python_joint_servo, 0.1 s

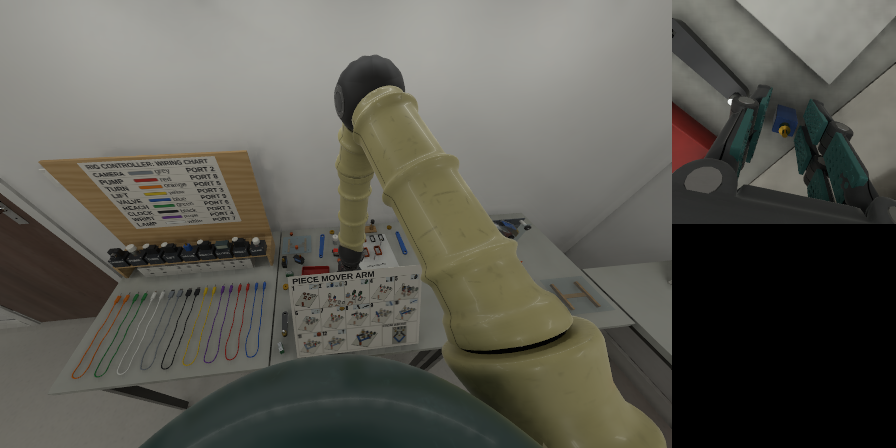R joints 116 -13 5 114 44 -2 32, 591 -98 29, 0 0 -100, -88 -47 0, 36. Torso joints 784. Base. Head -5 45. Camera 131 -7 855, 70 -6 -71, -9 -100 0
arm.servo_j([2.022, -0.231, 0.083, 1.982, 0.773, -0.041, 0.553])
arm.gripper.move(0.036)
torso.move(0.784)
base.move(0.000, 0.000, 0.000)
head.move(-0.089, 0.786)

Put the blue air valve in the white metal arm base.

arm.servo_j([2.022, -0.231, 0.083, 1.982, 0.778, -0.041, 0.557])
arm.gripper.move(0.000)
